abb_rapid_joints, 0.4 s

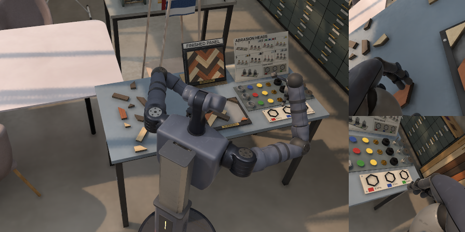R joints 77 36 -30 99 51 -115 32, 572 -254 361, 0 0 -100, 100 0 0, 96, tips 15 -12 123, 21 106 124, 4 106 125, -13 107 122, -28 104 102. L joints 91 33 -111 120 66 -106 157, 439 187 59, 1 -1 -100, -37 -93 0, 48, tips 15 -15 124, 24 -78 125, 6 -78 125, -10 -40 66, -21 -39 60. Torso joints 703. Base. Camera -859 -386 1530, 61 34 -72, 52 -85 5
T_ROB_R: MoveAbsJ [77.1,35.7,-29.7,98.5,51.4,-115.3,32.4], vmax, fine, tool0;
T_ROB_R: g_MoveTo 96.0;
T_ROB_R: Set_thumb [15.0,-12.0,123.1];
T_ROB_R: Set_index [21.1,105.7,124.2];
T_ROB_R: Set_middle [4.0,106.2,125.3];
T_ROB_R: Set_ring [-12.5,106.7,121.6];
T_ROB_R: Set_little [-28.1,104.4,102.2];
T_ROB_L: MoveAbsJ [91.4,33.1,-110.9,120.3,65.9,-106.0,157.0], vmax, fine, tool0;
T_ROB_L: g_MoveTo 48.2;
T_ROB_L: Set_thumb [15.0,-15.0,124.0];
T_ROB_L: Set_index [24.0,-78.1,125.3];
T_ROB_L: Set_middle [5.8,-78.2,125.2];
T_ROB_L: Set_ring [-9.9,-40.4,65.8];
T_ROB_L: Set_little [-21.0,-38.6,59.7];
Set_torso [702.7];
Set_base [0.0,0.0,0.0];

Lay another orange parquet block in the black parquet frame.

T_ROB_R: MoveAbsJ [76.8,35.8,-29.7,98.7,51.3,-115.1,32.4], vmax, fine, tool0;
T_ROB_R: Set_thumb [14.9,-11.9,123.1];
T_ROB_L: MoveAbsJ [89.6,41.6,-114.6,128.0,62.6,-106.3,162.2], vmax, fine, tool0;
T_ROB_L: g_MoveTo 48.5;
T_ROB_L: Set_thumb [14.8,-15.0,123.9];
T_ROB_L: Set_middle [5.7,-78.3,125.1];
T_ROB_L: Set_ring [-10.0,-40.5,65.2];
T_ROB_L: Set_little [-20.6,-38.6,59.7];
Set_torso [705.0];
Set_base [0.1,0.0,0.0];
